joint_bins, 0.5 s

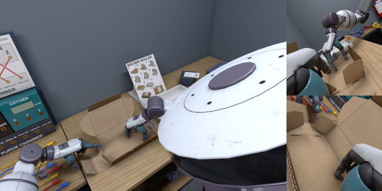R joints 66 46 -49 116 51 -68 15, 667 -114 22, 2 0 -100, 77 64 1, 49, tips 21 10 153, 21 105 155, 9 54 93. L joints 66 49 -41 96 115 -66 -65, 677 160 69, 2 -43 -90, -4 90 -43, 85, tips 21 14 152, 21 -129 153, 9 -54 93. Torso joints 454. Base. Camera 16 202 808, 70 -42 -57, -56 -82 -9

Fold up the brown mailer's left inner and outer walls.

128 128 128 128 128 128 128 107 128 128 128 129 129 128 128 128 128 125 116 123 128 123 140 128 182 128 128 128 128 128 128 128 128 128 128 128 128 128
